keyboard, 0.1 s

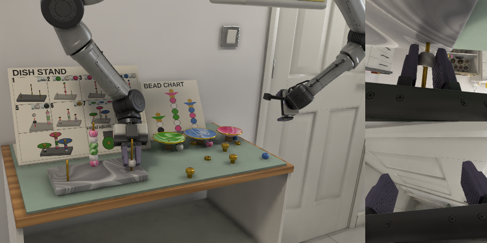R 433 379 1521, -12 47 88, -6 -88 46, 94. L -121 424 986, 13 82 -56, 97 0 23, 23. Base. Camera 1304, 2 29 96, 100 -5 0

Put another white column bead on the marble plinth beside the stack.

L> x23
